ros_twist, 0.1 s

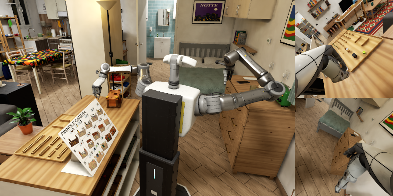R 546 -238 327, 0 0 -100, 100 0 0, 104, tips 9 -10 133, 25 112 135, 7 113 135, -11 113 131. L 67 658 191, -1 1 -100, 100 7 -1, 10, tips 15 -31 134, 16 -68 135, 7 -48 68, -11 -46 60. Base. Camera -930 -368 808, 79 44 -42, 49 -87 0

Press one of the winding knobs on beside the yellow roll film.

right_twist: {linear: {x: 0.000, y: 0.000, z: 0.000}, angular: {x: 0.00, y: 0.00, z: 0.00}}
right_gripper: {position: 0.104}
right_thumb: {thumb_x: 0.000, thumb_y: 0.000, thumb_z: 0.000}
right_index: {index_x: 0.000, index_y: 0.000, index_z: 0.000}
right_middle: {middle_x: 0.000, middle_y: 0.000, middle_z: 0.000}
right_ring: {ring_x: 0.000, ring_y: 0.000, ring_z: 0.000}
left_twist: {linear: {x: 0.246, y: 0.010, z: -0.003}, angular: {x: 0.03, y: 0.00, z: 0.40}}
left_gripper: {position: 0.000}
left_thumb: {thumb_x: 0.000, thumb_y: 0.000, thumb_z: 0.000}
left_index: {index_x: 0.000, index_y: 0.000, index_z: 0.000}
left_middle: {middle_x: 0.000, middle_y: 0.000, middle_z: 0.000}
left_ring: {ring_x: 0.000, ring_y: 0.000, ring_z: 0.000}
cmd_vel: {linear: {x: 0.000, y: 0.000}, angular: {z: 0.00}}
